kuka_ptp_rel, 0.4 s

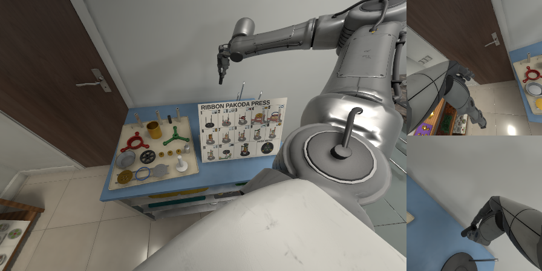R joints 89 94 -101 105 70 -45 57, 656 -544 284, 0 0 -100, 96 -27 0, 5, tips 16 35 134, 17 64 135, 7 49 67, -11 47 60. L joints 62 69 -19 124 75 -106 57, 583 313 465, 0 0 -100, -100 0 0, 104, tips 9 10 133, 25 -112 135, 7 -113 135, -11 -113 131. Torso joints 748. Base. Head -35 50. Camera 118 -45 641, 52 -37 -77, -57 -82 0

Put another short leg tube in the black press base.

R: PTP_REL {A1 -1.51, A2 5.78, A3 2.66, A4 -10.21, A5 18.90, A6 2.73, A7 -29.02}
R: GRIP(0.0)
L: PTP_REL {A1 0.02, A2 -0.04, A3 -0.06, A4 -0.07, A5 -0.05, A6 0.01, A7 -0.04}
